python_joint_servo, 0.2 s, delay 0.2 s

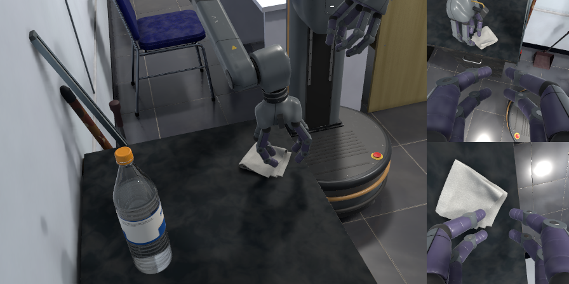R joints -38 125 15 88 -52 63 105, 624 -393 53, 5 11 -99, 18 98 12, 42, tips 22 -31 176, 22 30 176, -22 30 176, -22 -30 176. L joints 98 32 -79 110 -80 66 -88, 446 -173 239, 12 -57 -82, -98 -20 0, 23, tips 22 21 176, 22 -21 176, -22 -21 176, -22 21 176. Torso joints 428. Camera 1479 -692 817, -78 11 -62, 21 97 -10
right.servo_j([-0.661, 2.188, 0.268, 1.536, -0.912, 1.095, 1.838])
right.gripper.move(0.042)
right.move_thumb(0.022, -0.031, 0.176)
right.move_index(0.022, 0.030, 0.176)
right.move_middle(-0.022, 0.030, 0.176)
right.move_ring(-0.022, -0.030, 0.176)
left.servo_j([1.710, 0.554, -1.387, 1.928, -1.391, 1.150, -1.536])
left.gripper.move(0.023)
left.move_thumb(0.022, 0.021, 0.176)
left.move_index(0.022, -0.021, 0.176)
left.move_middle(-0.022, -0.021, 0.176)
left.move_ring(-0.022, 0.021, 0.176)
torso.move(0.428)

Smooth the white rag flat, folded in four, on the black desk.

right.servo_j([-0.703, 2.127, 0.363, 1.532, -0.994, 1.137, 1.033])
right.move_ring(-0.022, -0.031, 0.176)
left.servo_j([1.709, 0.554, -1.387, 1.928, -1.391, 1.149, -1.536])
